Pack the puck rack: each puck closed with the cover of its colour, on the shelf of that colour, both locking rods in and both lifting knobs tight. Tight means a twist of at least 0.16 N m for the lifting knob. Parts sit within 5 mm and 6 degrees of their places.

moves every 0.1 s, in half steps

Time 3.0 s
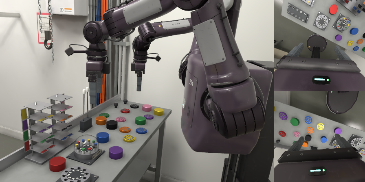C517 R508584539500600500499500400110e583501544 L470567442500600500501500600110e533482387

R503498499 L503498497
hold
R501500498502496501500
R496504499501490503500
R492506499501484504500e494512513
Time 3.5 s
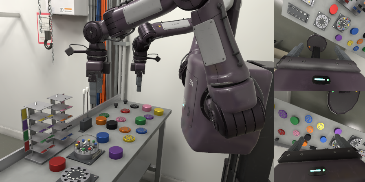C517 R507585539499600500505500400110e582501544 L470567442500600500501500600110e533482387

R487508500500476506500e492516516
R485512501502470507500e492518518
R481514500504464508500e489522520 L503500499
R477516499503458509500e488526523
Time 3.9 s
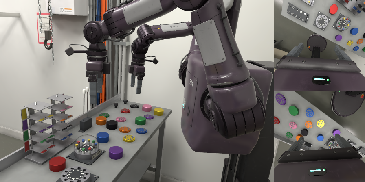C517 R503588539494600501529503404110e581505548 L470567442500600500501500600110e533482387

R473518499505454510500e487528525
R469520498506448513500e485532527
R466522495508444513500e485536527
R462522494512440514500e481540527
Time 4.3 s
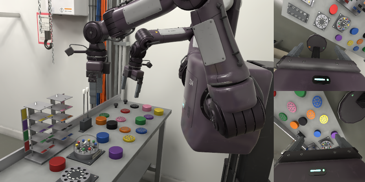C517 R495593539484599501564511424110e579512553 L470567442500600500501500600110e533482387

R459522491514438515500e479544527
R458522488516436516500e479546527
R456522488518434516500e477550526
R453522484520432515500e475550525
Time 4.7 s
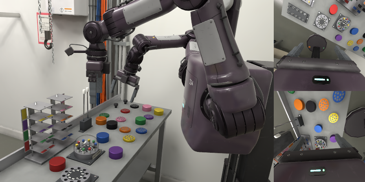C517 R485598537472596502590527467110e574522559 L470567442500600500501500600110e533482387

R452520480524432516500e472552522
R453518476526432517500e472554520
R452514474526432517500e473556518
R452512472528434518500e470554513
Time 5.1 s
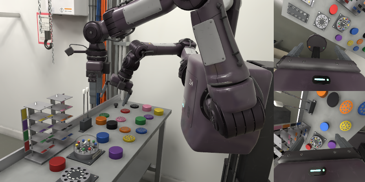C517 R473602532459591502589540522110e568534563 L470567442500600500501500600110e533482387

R455512470532438517500e467552510
R456508469532440517500e468554508
R458506467532444517500
R461502466535446516500
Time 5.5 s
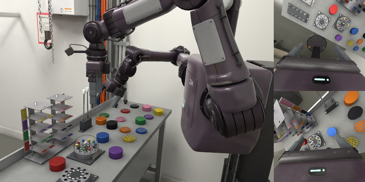C517 R464604526448585502568540562110e562545565 L470567442500600500501500600110e533482387

R465502465533450515500
R466500468531454514500
R468498469532460513500
R472496470530464512500
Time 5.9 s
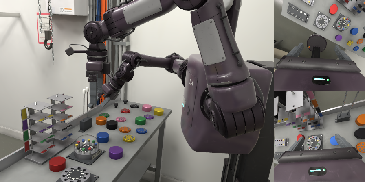C517 R455605519438578503533523591110e556555565 L470567442500600500501500600110e533482387

R476496471528466511500
R482496473525472508500
R485494476523476507500
R487494481518480508500
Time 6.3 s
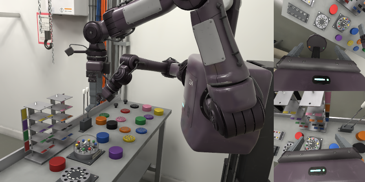C517 R451604514432573503512507599110e551562563 L470567442500600500501500600110e533482387

R490494484515484507500
R496496488511490504500
R497496491508494502500
hold
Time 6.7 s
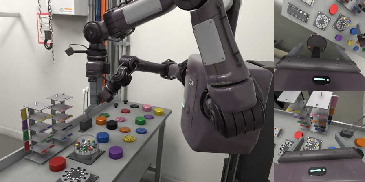C517 R449604512430571503505500600110e549564563 L470567442500600500501500600110e533482387

hold
hold
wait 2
R504496495
hold
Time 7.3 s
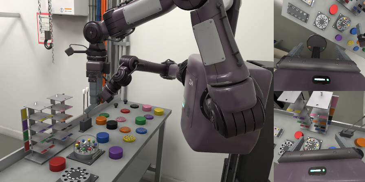C517 R450604511430571503505500600110e549564563 L470567442500600500501500600110e533482387

R503496497
hold
hold
R489520477500496500470
R473542455500494500500
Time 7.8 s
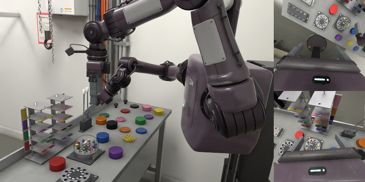C517 R449605510430571503504500600110e547566562 L470567442500600500501500600110e533482387

R463558439500494500500
R460562430
R462562422500504500500
R466558419500512500500
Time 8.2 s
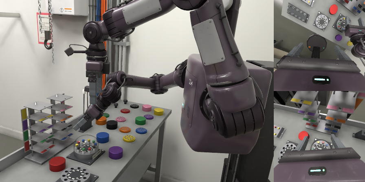C517 R439621493430572502504500600080e536582552 L470567442500600500501500600110e533482387

R466556417500520500500
R469554416501526498500
R471556417499534496500
R473556422497538491500
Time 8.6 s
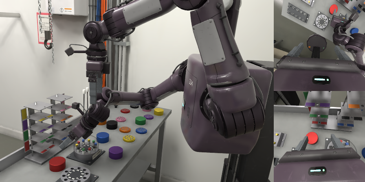C517 R431634475435574517525500597080e521596532 L470567442500600500501500600110e533482387

R479552434496534488500
R487542449496528488500
R494524473498516493500
hold
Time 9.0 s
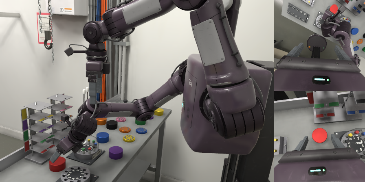C517 R428642466444579526541500591080e515603512 L470567442500600500501500600110e533482387

hold
hold
hold
hold
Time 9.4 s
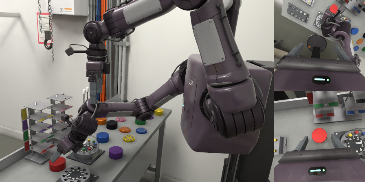C517 R428642467444579525541500591080e515603513 L470567442500600500501500600110e533482387

hold
hold
hold
R496524501500502500500
R489552503
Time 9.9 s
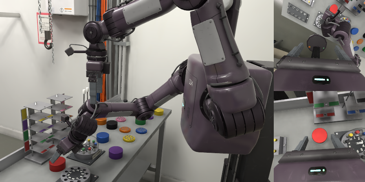C517 R428642466444579525541500591080e514602514 L470567442500600500501500600110e533482387

R485562508
R485556506499500502500
R493532502
hold
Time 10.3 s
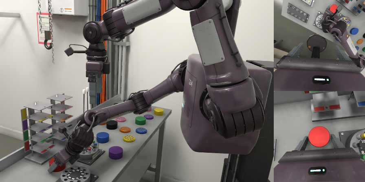C517 R424655468444579526542500591080e511597517 L470567442500600500501500600110e533482387

hold
R503498499500500500460
R502498501500500500460
R500498500500500500460
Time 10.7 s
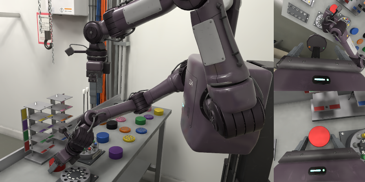C517 R425655468444579526542500591080e511596517 L470567442500600500501500600110e533482387

R503498499
hold
R503498499500500500460
R503498499500500500490
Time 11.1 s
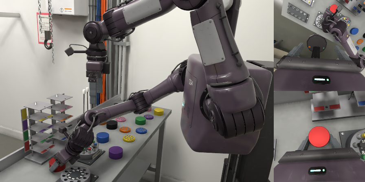C517 R425655468444579526542501591066e511597517 L470567442500600500501500600110e533482387

R503498499500500500490
R503498499500500500490
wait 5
R503466499
R503434503502496501500
R511416516500480500500
